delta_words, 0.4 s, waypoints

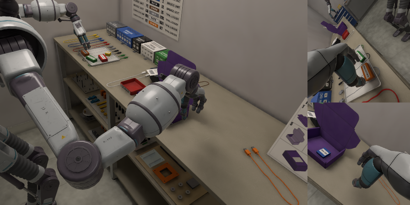R 195 666 899, 0 100 1, 68 -1 74, 60, tips 22 18 153, 29 98 155, 6 98 155. L -461 766 1787, 19 97 15, -55 -2 84, 69, tips 21 -13 153, 30 -102 154, 6 -103 154. Base. Camera 1697, 3 57 82, 100 -6 0

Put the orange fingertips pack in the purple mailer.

R right 0t500500500i500499500m500500500 L left 6 down 55 away 4 tipnear 8 cw 1 tipleft 11 open 10t500505500i500494500m500495500 B500500500
